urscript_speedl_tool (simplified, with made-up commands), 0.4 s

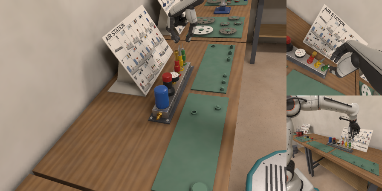R 117 430 999, 0 100 0, -93 0 36, 27, tips 22 43 176, 34 90 178, 9 91 178, -14 57 94, -30 56 84. Base. Camera 598, -8 58 81, 99 13 0

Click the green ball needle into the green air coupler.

speedl(in_tool([0.037, -0.104, -0.042, 0.00, 0.00, 0.00]), a=5)
rq_move(200)
set_thumb([0.000, -0.009, 0.001])
set_index([0.000, 0.008, 0.000])
set_middle([0.000, 0.007, 0.000])
set_ring([0.000, 0.000, 0.000])
set_little([0.000, 0.000, 0.000])
set_base([0.000, 0.000, 0.000])
